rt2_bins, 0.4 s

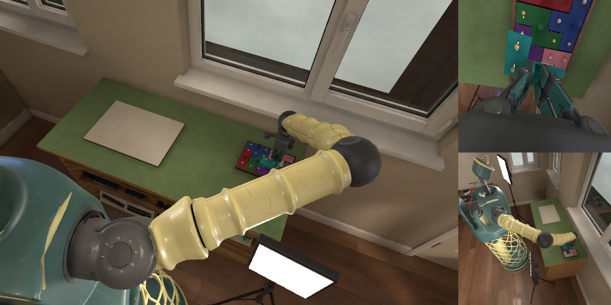R 682 -594 125, 0 0 -100, 93 -36 0, 12. Base. Camera -85 -411 1200, 57 3 -82, 13 -99 6

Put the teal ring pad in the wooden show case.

0 120 92 115 128 129 146 255 128 128 128
